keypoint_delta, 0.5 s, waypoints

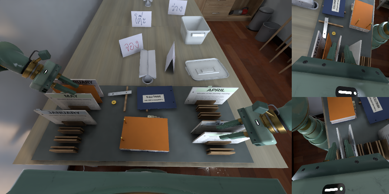R 275 429 135, -64 77 2, 2 -1 100, 26. L -301 397 307, 64 77 -1, -2 1 -100, 26. Base. Head 2 56. Camera 1342, 0 83 56, 100 0 0

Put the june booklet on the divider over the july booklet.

R501517500499500500500500500 L500500500 B500500500
